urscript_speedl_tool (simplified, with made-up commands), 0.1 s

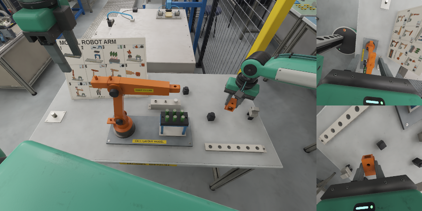R 325 513 410, 1 100 1, -91 0 42, 30. L -220 222 322, 0 100 0, 4 0 100, 58. Base. Head 17 52. Camera 624, 0 79 61, 100 0 0

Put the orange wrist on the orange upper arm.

right: speedl(in_tool([0.115, 0.089, -0.106, 0.01, 0.00, 0.75]), a=5)
right: rq_move(254)
left: speedl(in_tool([0.000, 0.000, 0.000, 0.00, 0.00, 0.00]), a=5)
left: rq_move(121)
set_base([0.000, 0.000, 0.00])
set_head([0.00, 0.00])
